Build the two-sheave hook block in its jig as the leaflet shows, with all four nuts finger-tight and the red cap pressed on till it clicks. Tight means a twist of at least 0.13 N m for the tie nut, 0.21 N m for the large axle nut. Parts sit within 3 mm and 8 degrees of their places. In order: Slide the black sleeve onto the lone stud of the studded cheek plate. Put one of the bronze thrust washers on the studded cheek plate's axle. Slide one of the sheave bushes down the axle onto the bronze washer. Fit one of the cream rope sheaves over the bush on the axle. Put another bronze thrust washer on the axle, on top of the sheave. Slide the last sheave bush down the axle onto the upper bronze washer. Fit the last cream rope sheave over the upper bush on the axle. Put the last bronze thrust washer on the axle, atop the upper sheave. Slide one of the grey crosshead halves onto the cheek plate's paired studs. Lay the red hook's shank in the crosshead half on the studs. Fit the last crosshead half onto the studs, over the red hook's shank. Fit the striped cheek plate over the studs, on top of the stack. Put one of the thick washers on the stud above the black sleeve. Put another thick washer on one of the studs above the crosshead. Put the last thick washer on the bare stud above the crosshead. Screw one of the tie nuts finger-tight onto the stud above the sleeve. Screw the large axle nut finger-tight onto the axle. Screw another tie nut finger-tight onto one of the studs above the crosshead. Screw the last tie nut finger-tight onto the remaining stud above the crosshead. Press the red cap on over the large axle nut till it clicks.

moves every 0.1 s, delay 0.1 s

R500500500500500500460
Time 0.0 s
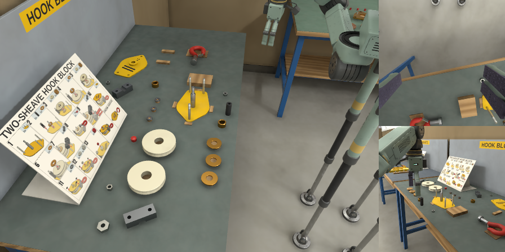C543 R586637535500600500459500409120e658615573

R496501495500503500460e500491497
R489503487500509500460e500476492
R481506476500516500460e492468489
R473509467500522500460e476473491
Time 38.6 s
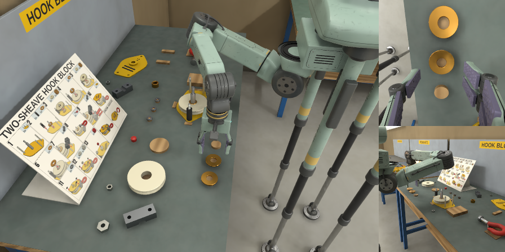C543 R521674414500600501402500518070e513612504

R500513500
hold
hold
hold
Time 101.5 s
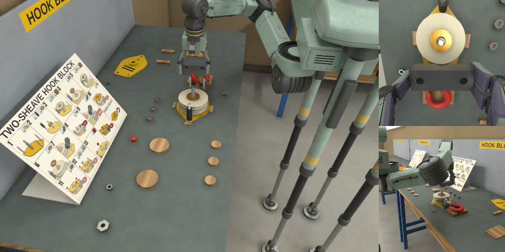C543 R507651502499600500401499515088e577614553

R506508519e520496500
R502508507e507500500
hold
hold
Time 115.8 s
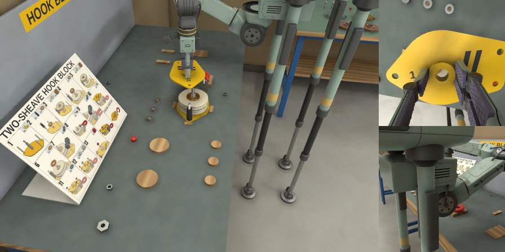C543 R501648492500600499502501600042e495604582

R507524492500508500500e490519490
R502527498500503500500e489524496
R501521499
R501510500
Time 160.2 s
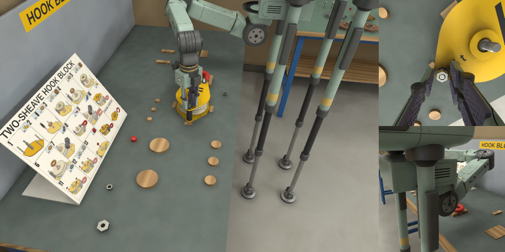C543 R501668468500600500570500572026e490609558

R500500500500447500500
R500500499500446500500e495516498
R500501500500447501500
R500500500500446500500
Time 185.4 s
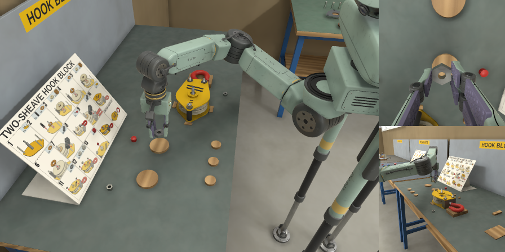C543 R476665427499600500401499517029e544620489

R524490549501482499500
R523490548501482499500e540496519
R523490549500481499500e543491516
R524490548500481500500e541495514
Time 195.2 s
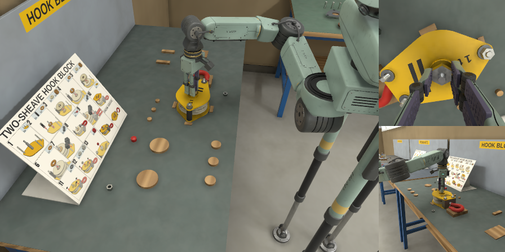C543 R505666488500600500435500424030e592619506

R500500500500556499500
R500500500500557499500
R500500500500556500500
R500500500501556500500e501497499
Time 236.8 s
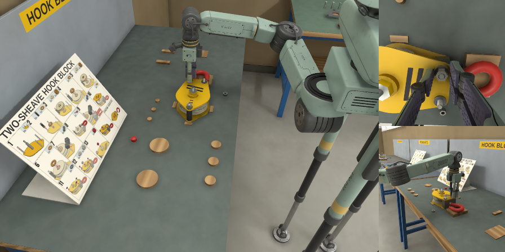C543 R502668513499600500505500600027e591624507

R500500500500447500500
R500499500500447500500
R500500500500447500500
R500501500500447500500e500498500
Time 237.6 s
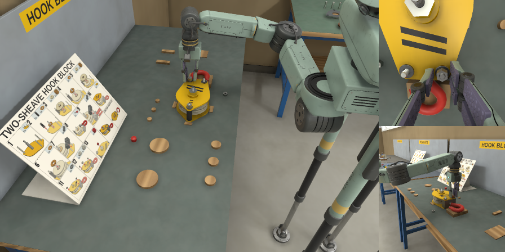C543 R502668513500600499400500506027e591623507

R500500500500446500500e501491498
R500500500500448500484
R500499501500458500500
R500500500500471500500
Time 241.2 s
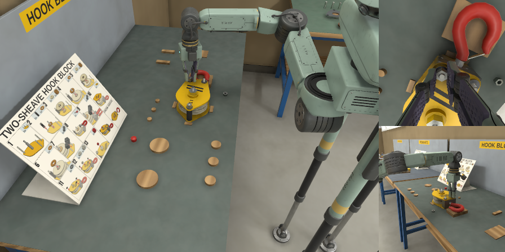C543 R502668513500600501599500514016e592611504

R500501500500532500500e500506502
R500501501500521500500
R500501501500516500500e500503501
R500501501500514500500
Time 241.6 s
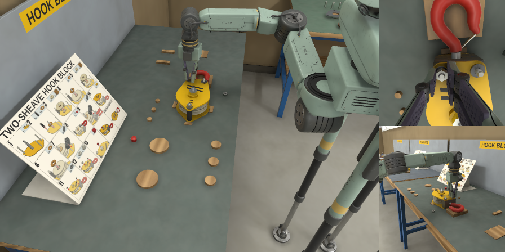C543 R502668513500600500596500472016e592611504

R500501500500514500500
R500501500500514500500
R500501500500509500500
hold
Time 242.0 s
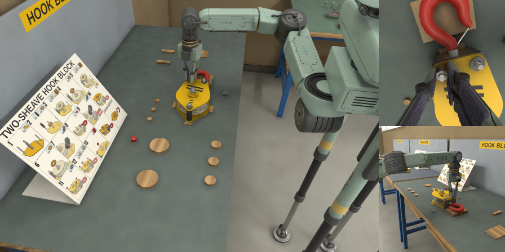C543 R502668513500600500589500454016e592611504

hold
R500501501500501500515
R500501501500500500513
hold
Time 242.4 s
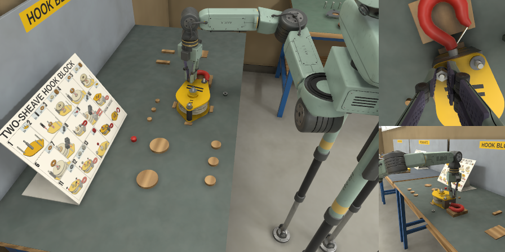C543 R502668513500600500588500452018e592611504

R500501500
hold
hold
hold
hold
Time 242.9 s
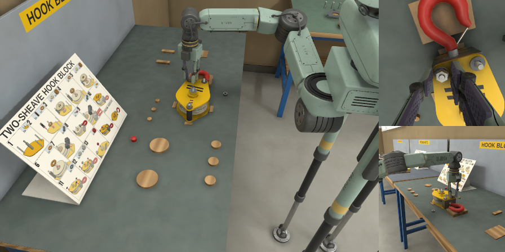C543 R502669513500600500588500453029e592611504

R500488500
R502477499500496500508
R508477499500483500500
R515485499500470500500
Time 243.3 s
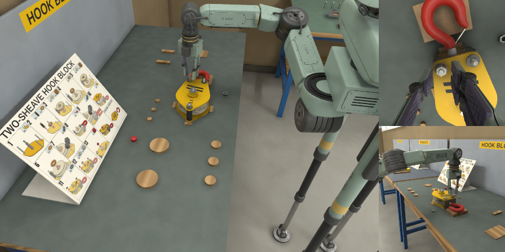C543 R503663513500600500591500458033e592609503

R519494499500463500500
R520499498500459500500
R521501498500458500500
R520502498500459499500
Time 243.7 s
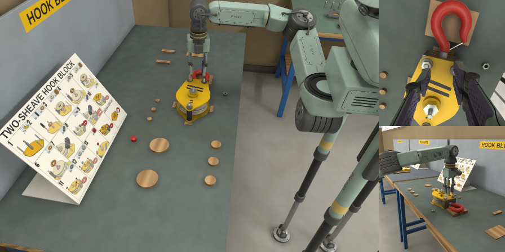C543 R511660512499600501599501512037e599610504

R521502498500458499500
R520501497500458500500
R521501498500458500500e518517503
R520501498500458499500e516515502
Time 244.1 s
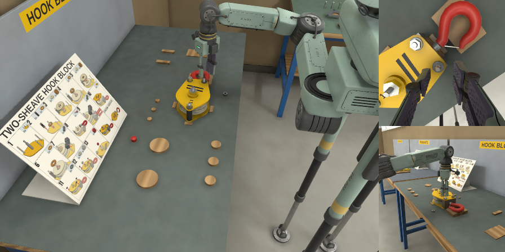C543 R519660511499600501575500567037e608614505

R520502498500457499500e519501497
R521501497499457499500e520496495
R521500498500458499500
R521501498500458500500e519503496
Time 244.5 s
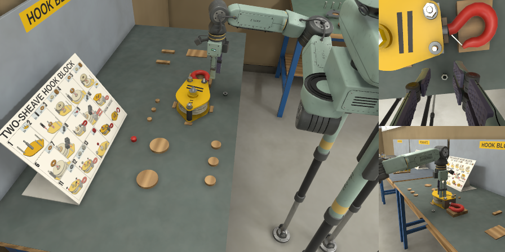C543 R528661510500600500521500598037e616617504

R519502498499459500500e520497494
R520503498500459499500
R518512498500462499500e519504495
R515523498500468500500e517505495
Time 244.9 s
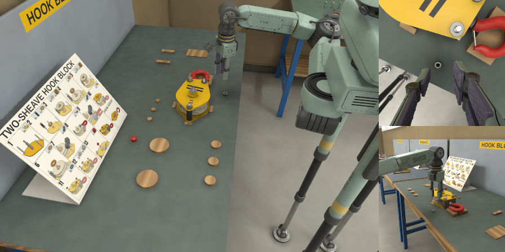C543 R537662509500600500462499592037e624618502

R510529499500480500500e511510498
R505530500500490500500e507515501
R502528500e502514502
R501521500e501508501
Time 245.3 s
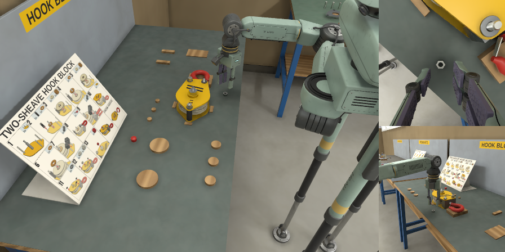C543 R540675509500600500439500579037e630622501

R500511500500500500500e500505501
hold
hold
hold
R500507499
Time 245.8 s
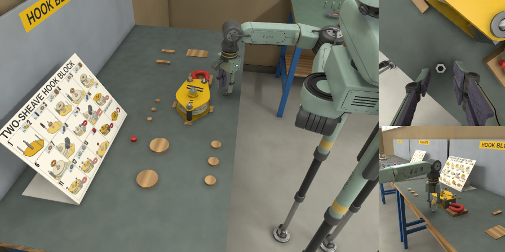C543 R540679509500600500439500579037e630625501

R501515498
R501517498
R500513499
R500508500
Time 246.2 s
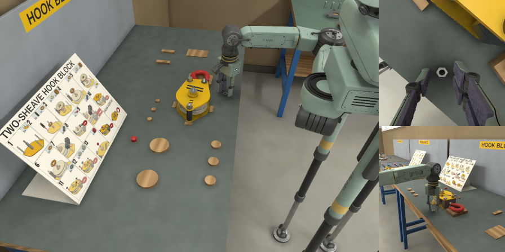C543 R541683508500600500439500579037e631627502

R500503500
hold
R500500500500500500462
hold
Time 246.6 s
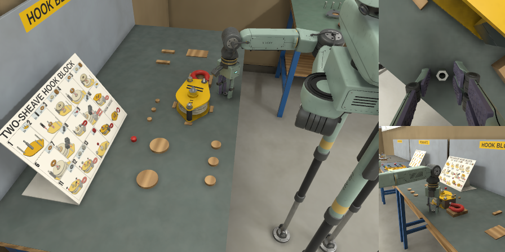C543 R541685508500600500439500579037e631628502

hold
hold
hold
hold
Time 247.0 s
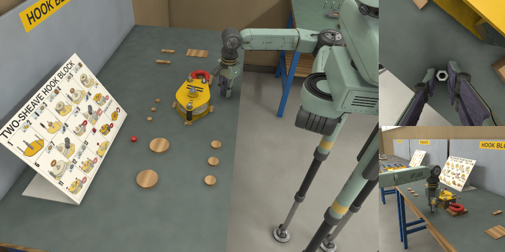C543 R541685508500600500439500579017e631628502

hold
hold
R498488500500497500500
R495477500500492500500
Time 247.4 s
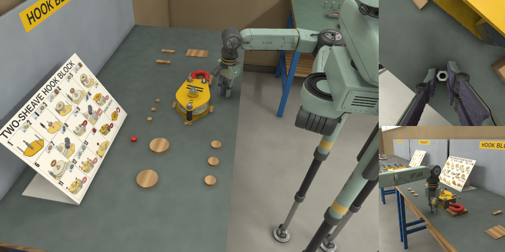C543 R541685508500600500439500579016e631628502

R487472501500481500500
R480473502500469500500
R475473502500461499500
R473474502500459499500
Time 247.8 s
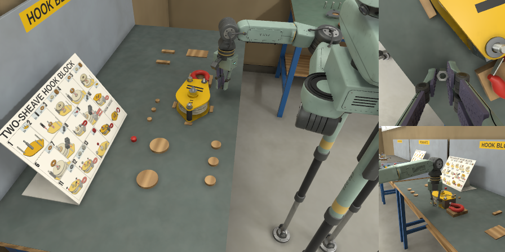C543 R536675509499600500420500560016e625624503

R473474502500459500500e471483503
R473473502500458501500e473478500
R474474502500460501500
R477479502500465500500
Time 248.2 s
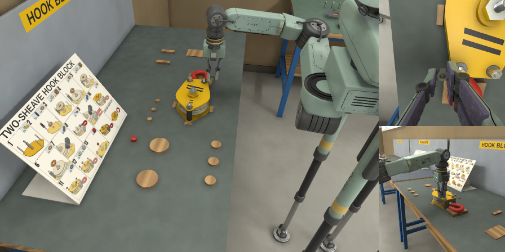C543 R524663509500600499400500503016e613618505

R485494501501476500500
R491506501501486500500
R496508500500494501500
R499503500
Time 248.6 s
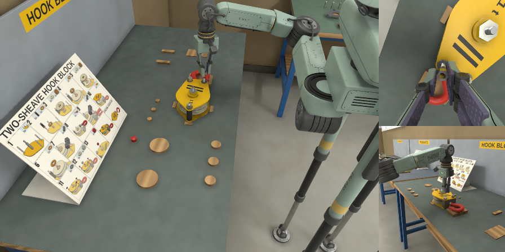C543 R517659510500600500406500466016e605618506

hold
hold
R500501500
R500503500
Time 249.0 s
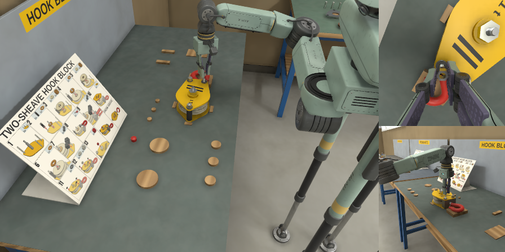C543 R517660510500600500407499464016e605619506

R501505500
R501506500
R501506500
R501505500
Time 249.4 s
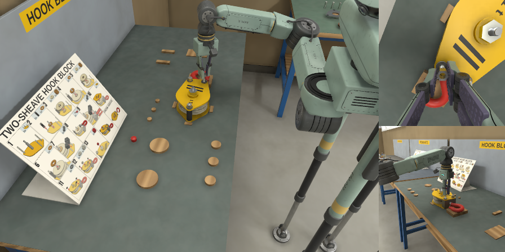C543 R517662510500600500407500464016e606620506

R500505500
R500506500
R500506500
R500506500
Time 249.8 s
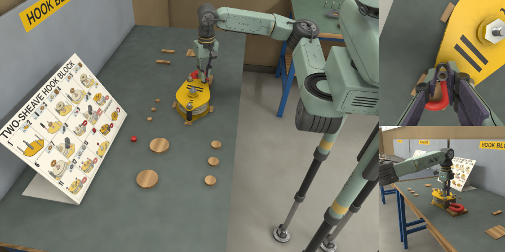C543 R517664510500600500407500464016e606621506

R500506500
R500506500
R500504500
R501502500
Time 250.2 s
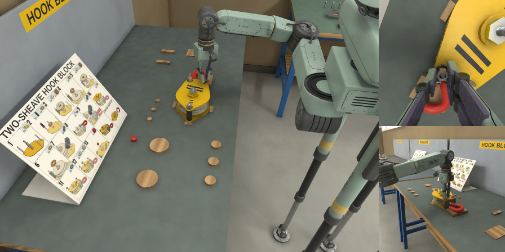C543 R517667510499600500407499464016e606622507

hold
hold
R501501500500511499500
R501501500500525499500
R501501500500539500500
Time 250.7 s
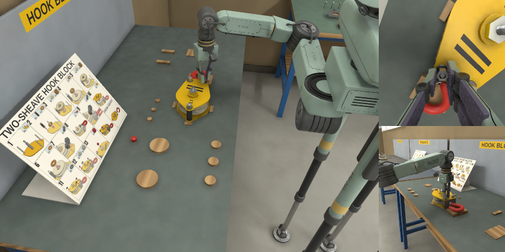C543 R517667510499600500405499470016e606622507

R501501500500549500500
R500501500500553499500
R500501500500554500500
R500501500500554500500
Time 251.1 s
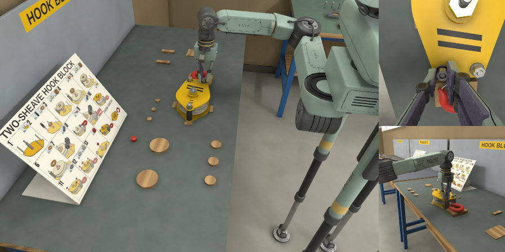C543 R517667510500600500406500534016e607618506

R500501500500553500500
R500501500500554500500
R500501500500555500500
R500501501500554500500e499496499
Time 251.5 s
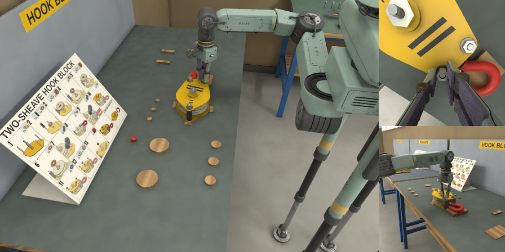C543 R517667510500600500458500591016e607612504

R500501501500553500500
R500501501500554500500e499498499
R500501501500555500500e499504501
R500501501500554500500
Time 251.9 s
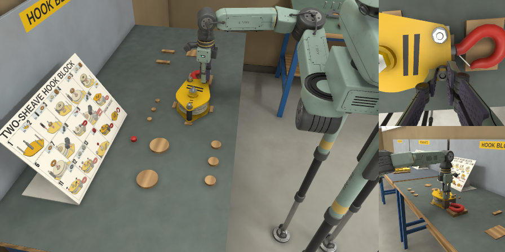C543 R517667510500600500535500593016e607609503

R500501502500553500500e499501501
R500501502500553500500e499504502
R500501502500555500500
R501501502500555500500e500503501
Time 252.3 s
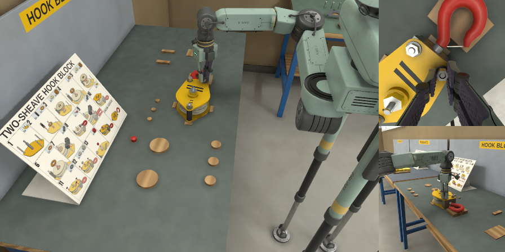C543 R517667510500600500587500550016e607611503

R501501502500554500500e500504501
R501501502500554500500
R501501502500554500500e500500500
R501501501500554500500e501503501
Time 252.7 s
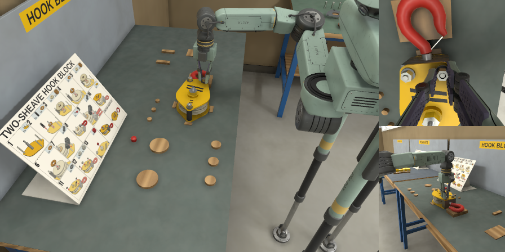C543 R517667510500600500593500463016e607609503

R502501501500551500500
R502501501500538499500
R501501501500522499515
R501501501500506499510
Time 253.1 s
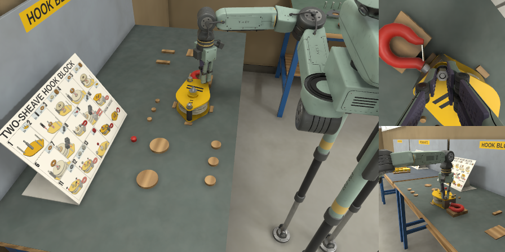C543 R517667510500600500548500412016e607608502

R501500501500492500500
R500500500500472500500
R499500499500454500500
R499500499500445500500
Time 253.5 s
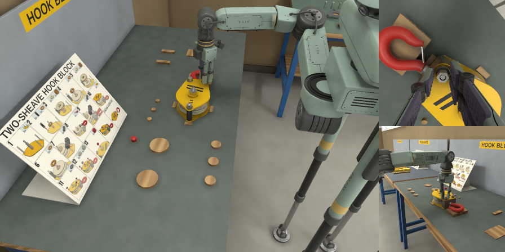C543 R517668511500600500557500418026e607609503

R499500500500443500500e500517506
R500500500500443500500
R500500500500443500500
R500500499500445500500
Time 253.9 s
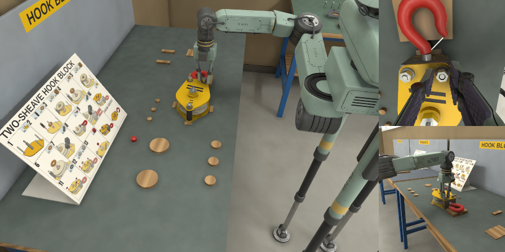C543 R517668510500600500599500486026e606616505

R500500499500444500500
R500501499500443500500
R500500500500444500500
R500500500500443500500e501500500
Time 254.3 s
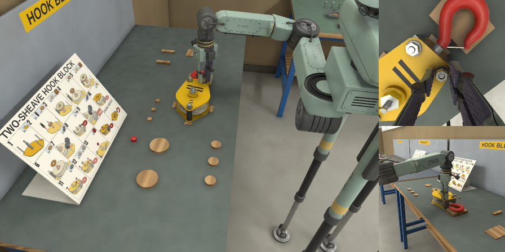C543 R517668510500600500578500562026e606621506

R500500500500443500500
R501500500500444500500
R500500500500443500500e500505501
R500500500500444500500e503493498
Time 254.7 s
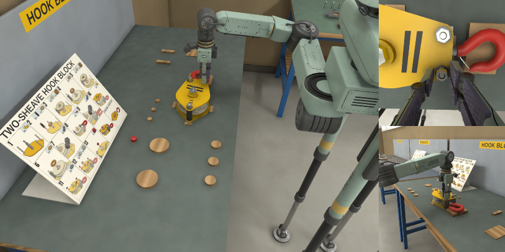C543 R517668510500600500506500600026e606623507

R500500500500444500500
R500500500500444500500
R500500500500443500500e501500500
R500500500500444500500e501495499
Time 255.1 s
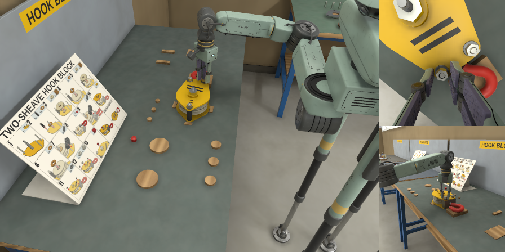C543 R517668510500600500430500572026e606623507

R500500500500444500500
R500500500500444500500e499504501
R500501501500446500485e500495499
R500500500500456500500
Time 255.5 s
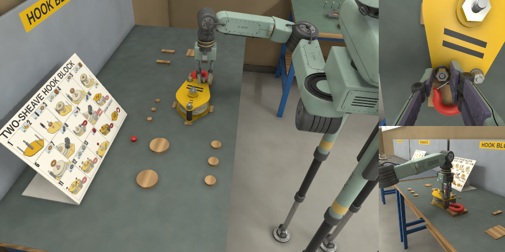C543 R517668510500600500400500498026e606623507

R500500500500470500500
R500500500500485500500
R500500500500494500500
hold
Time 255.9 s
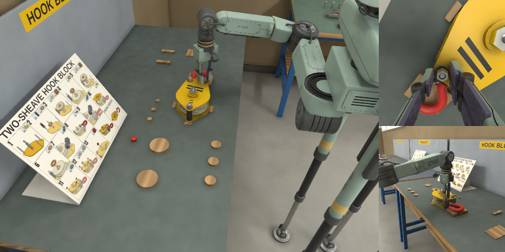C543 R517668510500600500412500453025e606622507

hold
hold
hold
R501500501500512500493
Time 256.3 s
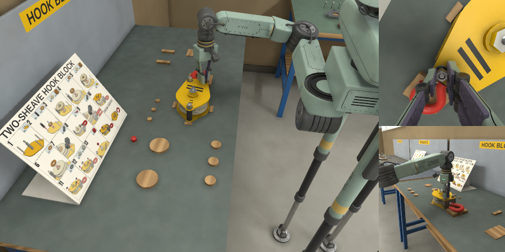C543 R517668510500600500412499452017e606622507

R501500501500526500500
R501500501500540499500e501488497
R501500501500549499504
R501500501500555500500
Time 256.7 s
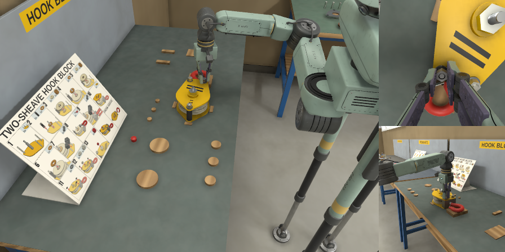C543 R517668510500600499400500492016e606620506

R501500501501557500500
R501500501500556500500
R501500501500556500500
R501500501500557499500
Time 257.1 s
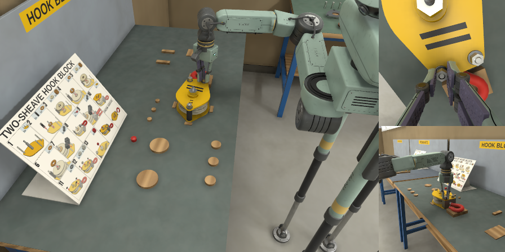C543 R517668510499600499426500567016e607614505

R501500501500557499500e499494498
R501500501500556499500
R501500501501557500500e501495498
R501500501501557500500e500502501
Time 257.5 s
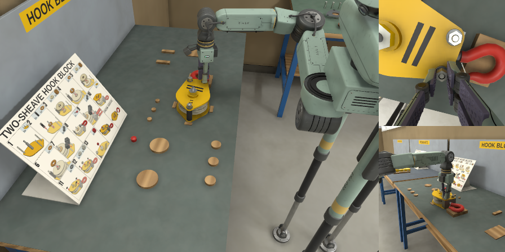C543 R517668510500600500499500600016e607611503

R501500501500556500500
R501500501500556500500e499500500
R501500501500556499500e500501500
R501500501500557499500
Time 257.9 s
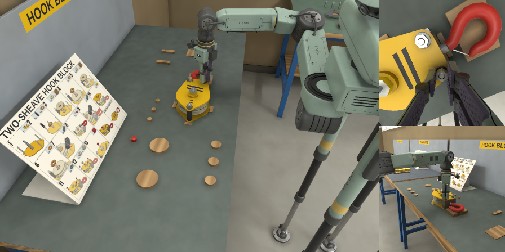C543 R517668510500600500571500570016e607610503

R501500501500557500500e500500500
R501500501501556500500e500503501
R501500501500556500500e500499500
R501500501500556500500e499502501
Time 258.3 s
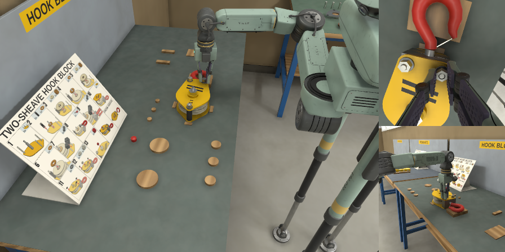C543 R517668510500600500600500505016e607611503

R501500501500557500500
R501500501500556499500
R501500501500554499500e499492497
R501500501500539500500e500506502
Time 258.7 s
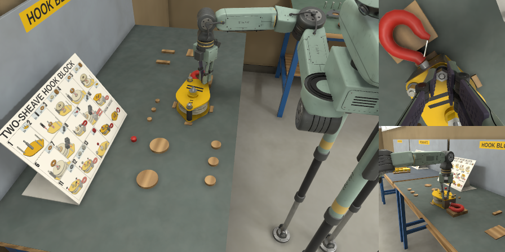C543 R517668510500600500565500424016e607609503

R501500501500523500515
R501500501500507500510
R500500500500494500500
R500500500500473500500
